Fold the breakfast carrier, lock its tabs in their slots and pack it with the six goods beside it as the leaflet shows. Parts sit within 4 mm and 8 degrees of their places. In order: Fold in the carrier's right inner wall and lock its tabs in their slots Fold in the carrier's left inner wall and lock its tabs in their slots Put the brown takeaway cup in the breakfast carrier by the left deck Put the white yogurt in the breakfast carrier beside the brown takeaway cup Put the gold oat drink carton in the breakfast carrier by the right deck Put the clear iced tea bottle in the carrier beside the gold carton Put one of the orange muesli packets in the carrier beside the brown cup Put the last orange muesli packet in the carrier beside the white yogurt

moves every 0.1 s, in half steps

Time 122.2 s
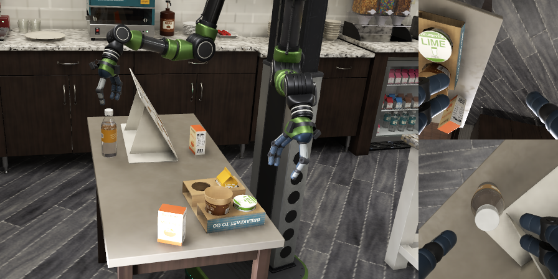C523 R417646685500600500539500592062t500460645i512539646m488539646e500604740 L563648558473595486547500412076t500547645i512454647m488454647e576607667

R499554498t500490500i500510500m500510500
R502578499
R502586499
R503590501
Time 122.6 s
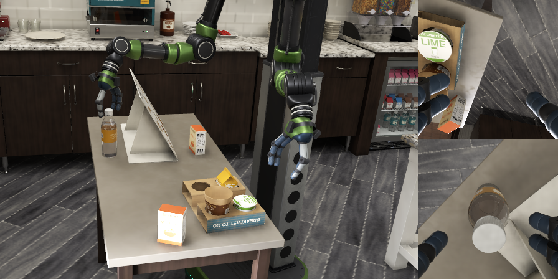C523 R417659685501600500539500592080t500451645i512548647m488548646e500604740 L563648558473595486547500412076t500547645i512454647m488454647e576607667

R503588501
R503578501
R501564502
R501542502
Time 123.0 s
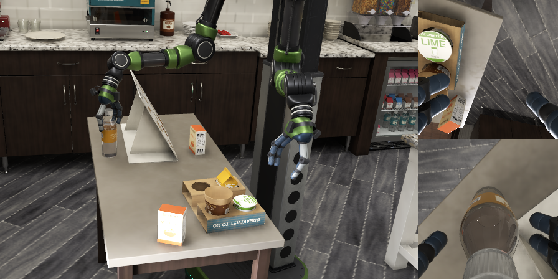C523 R417672685500600500539500592081t500450645i512549646m488549646e500604740 L563648558473595486547500412076t500547645i512454647m488454647e576607667

hold
hold
hold
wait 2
Rt500506500i500495500m500495500
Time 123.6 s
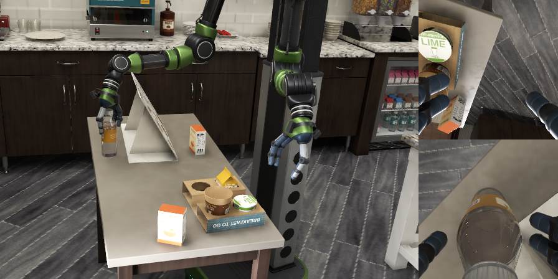C523 R417674685500600500539500592081t500450645i512549646m488549646e500604740 L563648558472595486547500412076t500547645i512454647m488454647e576607667

hold
Ri500495500m500495500
Rt500506500i500495500m500495500
Rt500505500i500495500m500495500
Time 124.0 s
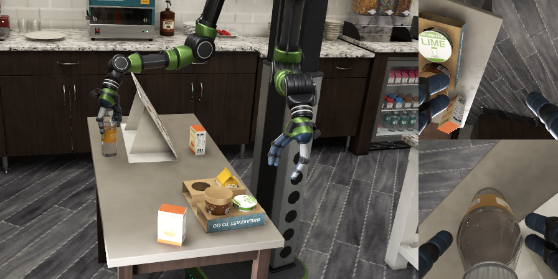C523 R417674685500600500539500592071t500456645i512544646m488544646e500604740 L563648558473595486547500412076t500547645i512454647m488454647e576607667

Rt500505500i500495500m500495500
Rt500505500i500495500m500495500
Rt500505500i500495500m500495500
Rt500505500i500495500m500495500
